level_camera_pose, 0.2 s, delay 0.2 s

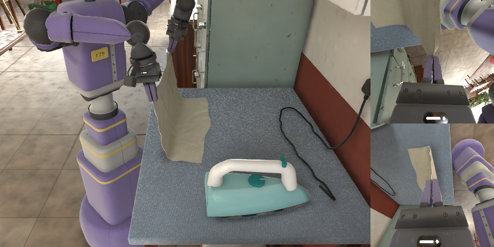R -90 409 727, 16 99 -2, -98 16 13, 2. L -53 408 1101, -31 95 4, -94 -31 13, 2. Camera 616, 0 57 82, 100 0 0
R477602432516599498402516513002 L487602525469595504406469513002

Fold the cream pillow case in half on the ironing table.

R480623432520598497403520513000 L490621525476597503404476513000
